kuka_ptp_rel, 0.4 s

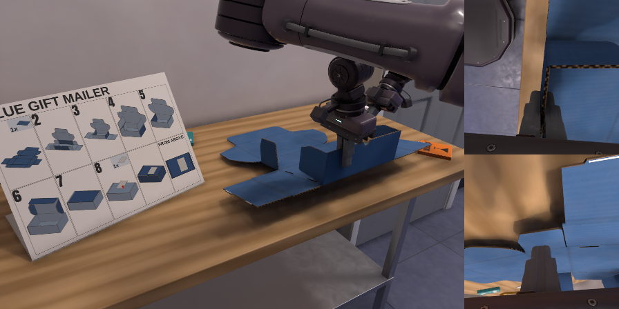R joints 85 33 -110 45 -56 54 35, 627 -212 79, -2 67 -74, -98 13 15, 0. L joints 100 33 -104 111 -71 5 80, 430 65 123, 2 -14 -99, 100 3 1, 2. Torso joints 780. Base. Camera -60 627 498, 77 -43 -46, -49 -87 1

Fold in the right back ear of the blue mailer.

R: PTP_REL {A1 -5.84, A2 -6.01, A3 -4.03, A4 -11.66, A5 5.66, A6 7.04, A7 -0.27}
L: PTP_REL {A1 2.02, A2 0.31, A3 0.52, A4 1.06, A5 -0.83, A6 1.80, A7 0.99}
L: GRIP(0.0)
